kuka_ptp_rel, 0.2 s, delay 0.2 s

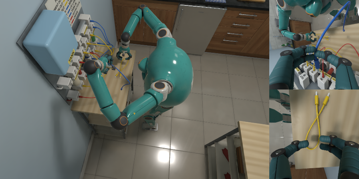R joints 76 75 -69 135 84 -74 72, 342 -185 929, 9 14 -99, 99 9 10, 25, tips 0 -21 129, 12 21 131, -12 21 131. L joints 96 78 -42 102 -36 87 142, 351 132 1279, -15 -69 -71, 15 70 -70, 0, tips 0 11 130, 12 -4 131, -12 -5 131. Torso joints 480. Base. Camera 104 743 2109, 7 -48 -88, -99 -15 0

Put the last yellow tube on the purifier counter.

R: PTP_REL {A1 -1.23, A2 1.14, A3 1.68, A4 0.79, A5 1.89, A6 4.21, A7 -6.66}
R: GRIP(25.4)
L: PTP_REL {A1 -0.04, A2 0.05, A3 0.02, A4 0.00, A5 0.03, A6 0.01, A7 -0.05}
